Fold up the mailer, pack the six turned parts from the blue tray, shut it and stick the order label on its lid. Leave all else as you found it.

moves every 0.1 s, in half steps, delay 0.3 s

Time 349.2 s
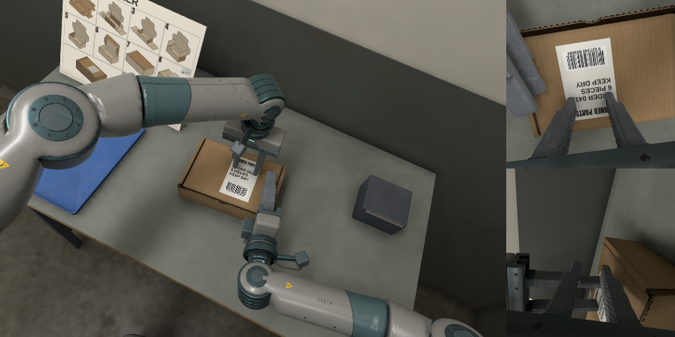C560 R536672338516522596497598478031e602638243 L523680349500600500405500531044e449594309

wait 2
R499500498
R500502494
R500506492498500500500
R502506490
R502508492
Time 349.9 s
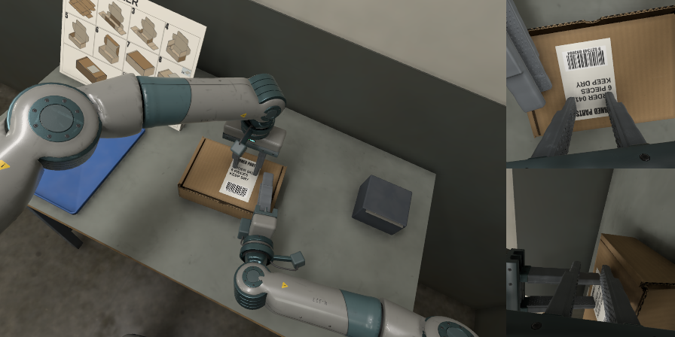C560 R536673338516522596497598478031e601638243 L523680349500600500405500531044e449594309

R500508494
R499508496
R499510496
R499512496
R499498498
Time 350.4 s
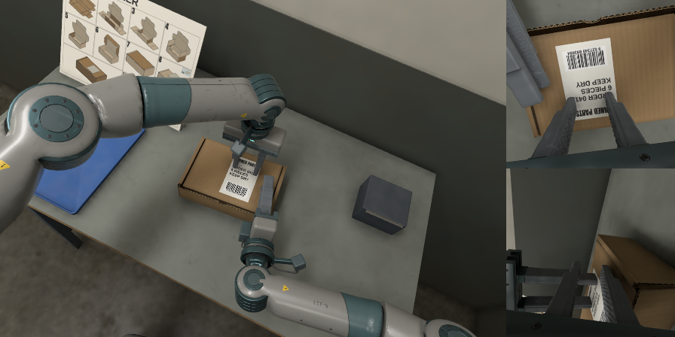C560 R536674337516522596497597478030e602639242 L523680349500600500405500531044e449594309

R499498498498500500500
L497506495
hold
hold
hold
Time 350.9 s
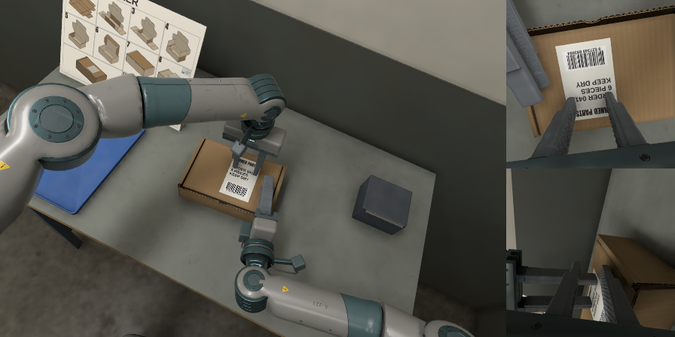C560 R536674337516522596497598478030e602639242 L523680349500600500405500531044e449594309

R497502495500500500492
R497504495504500499484
R498506493509500498500 L497504495
R496506493513500499500
hold
R497504495
hold
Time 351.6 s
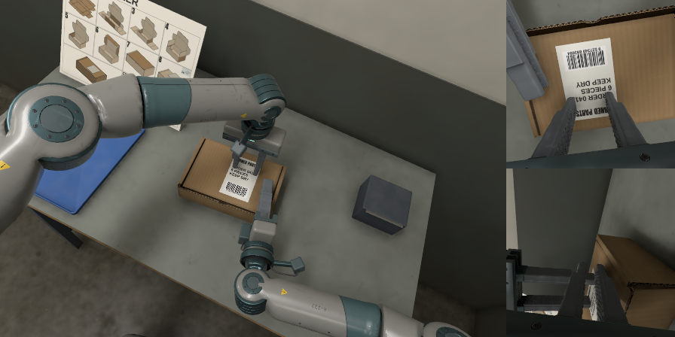C560 R536675336516518597497598482014e601641241 L523680349500600500405500531044e449594309

hold
hold
R498498500500500498500
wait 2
R498502500
R498504500
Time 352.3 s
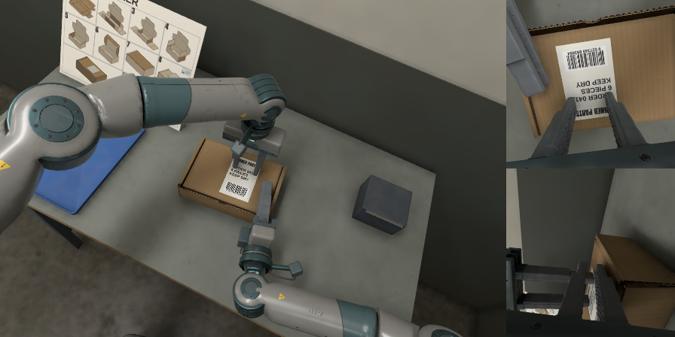C560 R536676336516516597498599484014e601643240 L523680349500600500405500531044e449594309

R498508500
R498510500
hold
L497506495
hold
hold
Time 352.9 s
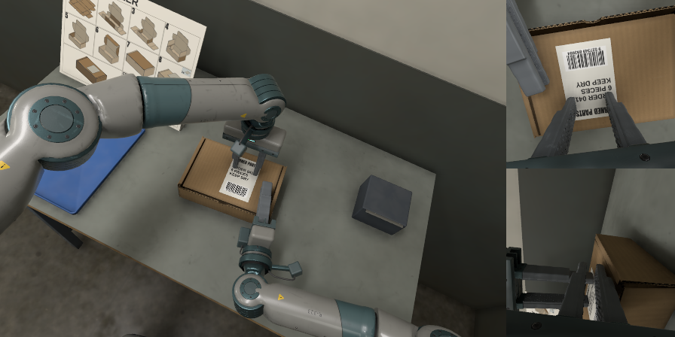C560 R536676336516515598498599485013e601644240 L523680349500600501405500531044e449594309

L496506493
L494506490
L493506486
L493506480
L490506475
R500506502 L489506470
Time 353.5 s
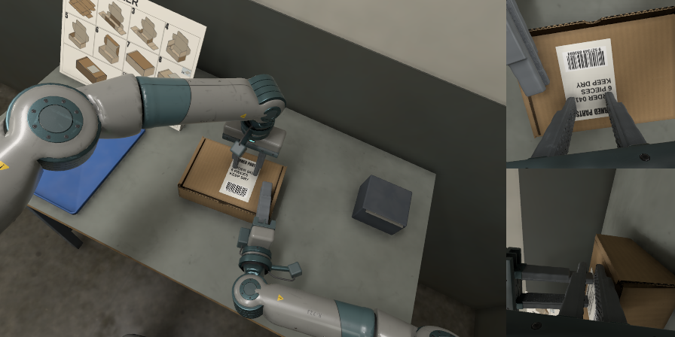C560 R536676336516514598498599486013e601644240 L523680349500600501405500531044e449594310

L488506468
L488506468
L489506468
L489506468
L489506468
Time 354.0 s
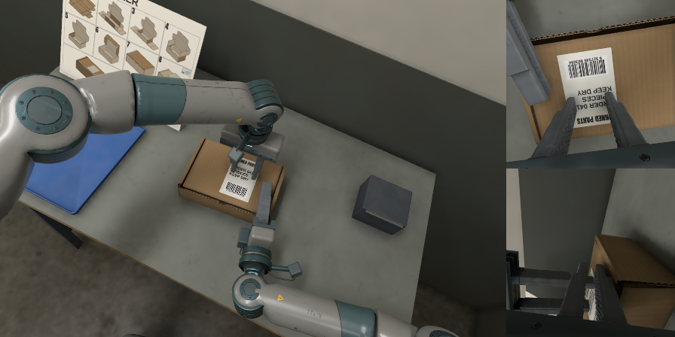C560 R536676336516514598498599486013e601644240 L522680345500600501405500531044e445591311

L489508468
L489508468
L489508468
L489508468
L489506468
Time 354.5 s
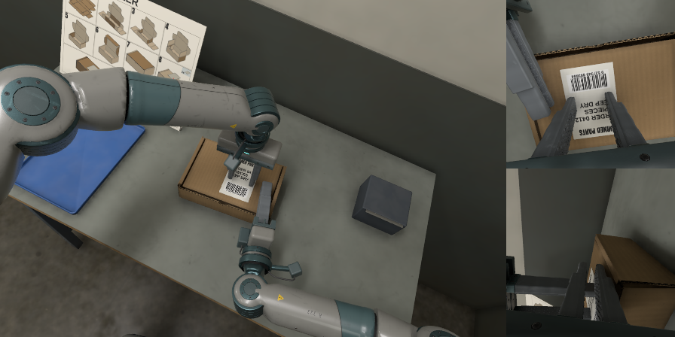C560 R536676336516515598498599486013e601644240 L520680340500600501405500531044e443589312

L488506466
L488508466
L488508466
L489508468
L489508468
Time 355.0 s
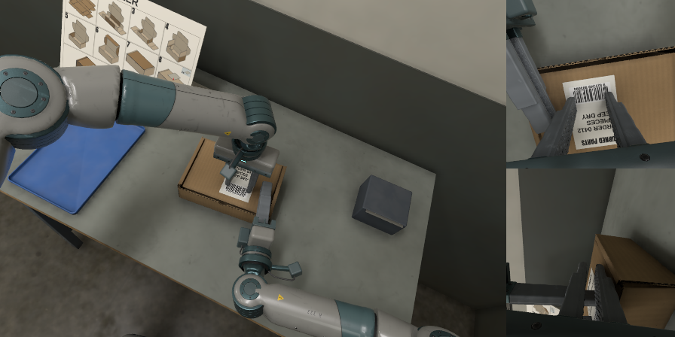C560 R536676336516515598498599486013e601644240 L519680336500600501405500531044e440586313

L489506468
L491506471
L490506473
L493506478
L494506484
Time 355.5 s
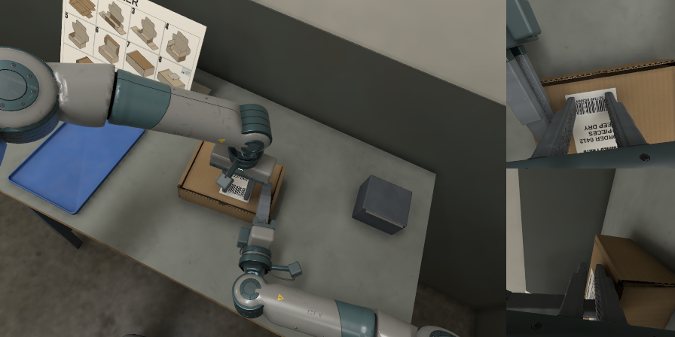C560 R536676336515515598498599486013e601644240 L517681331500600501405500531044e438584313

L495506488
hold
hold
hold
L497506495498500500490
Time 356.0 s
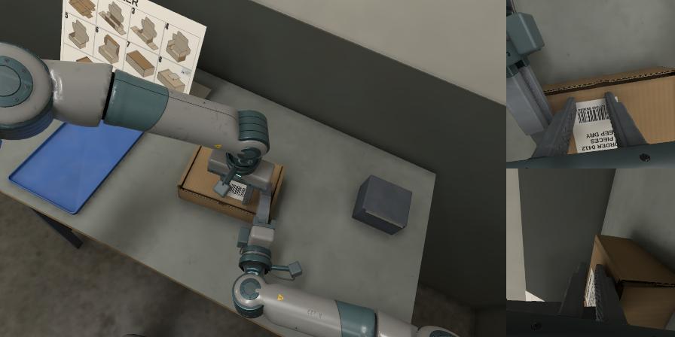C560 R536676336515515598498599486013e601644240 L517681328500600501405500531044e438583313

L497506495500500498500
L498506500502500499487
L500504502505500497500
L502504507505500497489
L504504509
L505504514
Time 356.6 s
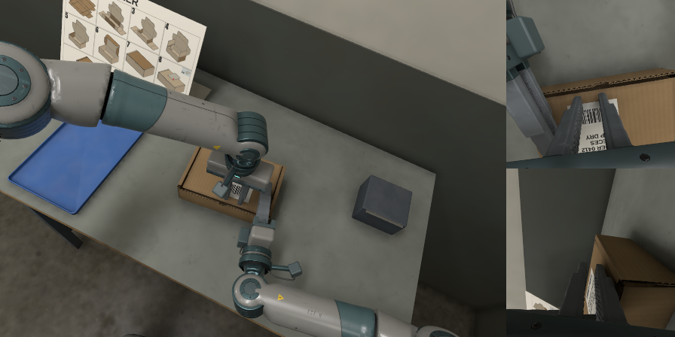C560 R536676336516515598498599486013e601644240 L516681328501600502405500531024e437582313

L505504520
R499508498 L508504525
L507504529
L509504531502500499503
L508504535
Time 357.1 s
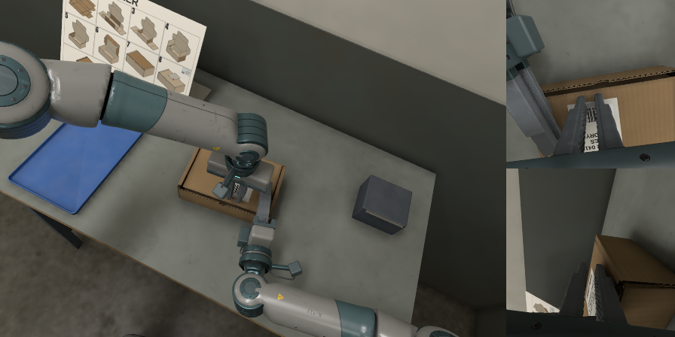C560 R536676337516514598498599486013e601644240 L517681329501600503405500531013e438583313

L509504537502500499496
L508504535
L510502534
L510502535
L510502534
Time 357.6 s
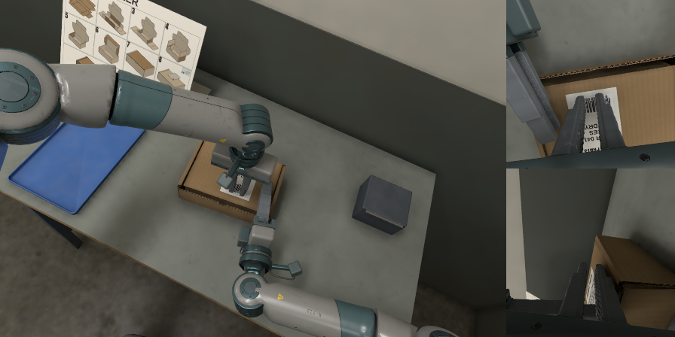C560 R536676337516514598498599486013e601644240 L519681335501600503405500531012e440586313

L508502533
L508502533
L510504535
L510504534
L508504533
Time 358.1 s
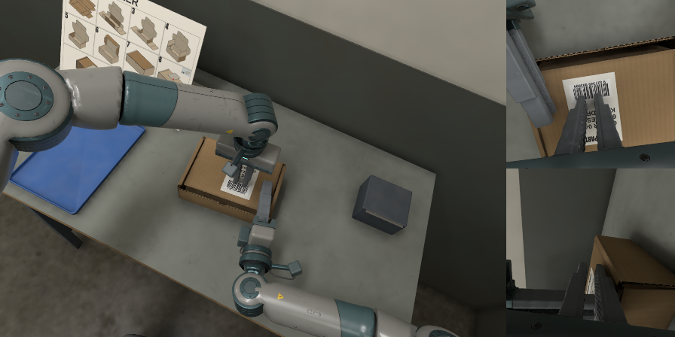C560 R536676337516514598498599486013e601644240 L521680341501600503405500531012e443589312

L508504533
L508504535
L510504534
L510502534
L508502533
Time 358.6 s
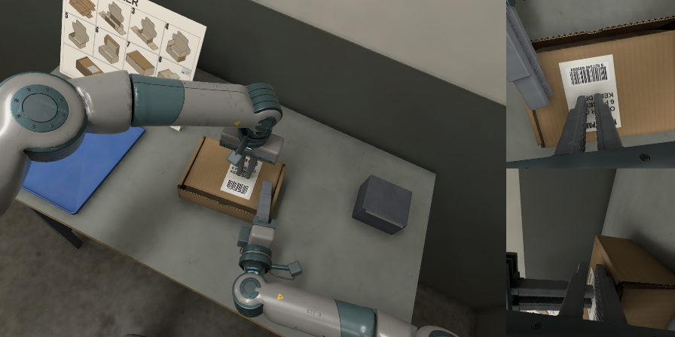C560 R536676337516514598498599486013e601644240 L522680347501600503405500531012e447593311

L509502531
L508502527
L506502524
L505504520
L506504518
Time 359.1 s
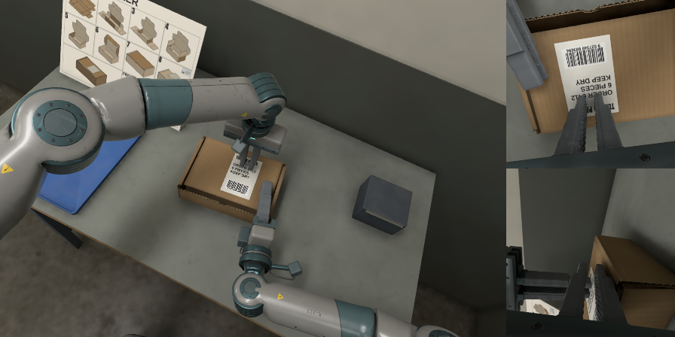C560 R536676337516514598498599486013e601644240 L524680353501600503405500531012e452597308

L503504513
hold
hold
hold
hold
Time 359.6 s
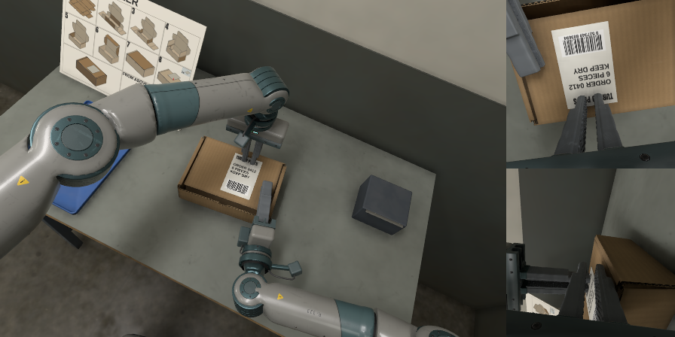C560 R536676337516514598498599486013e601644240 L525680356501600503405500531012e455600306

R497500497
R499492498498500500507
R503480497
R512472493498500500513
R530462487e529462474
R549462479500500500511
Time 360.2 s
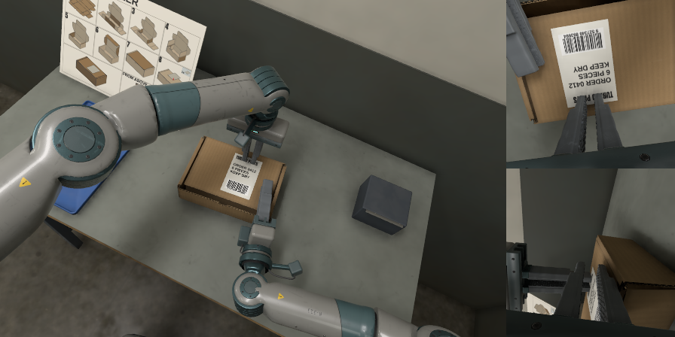C560 R536675337516514598498599486020e601643240 L525680356501600503405500531012e455600306

R565460471
R577462464500500500510
R584464462500498500500
R586468462500498500508e549440405
R582470463
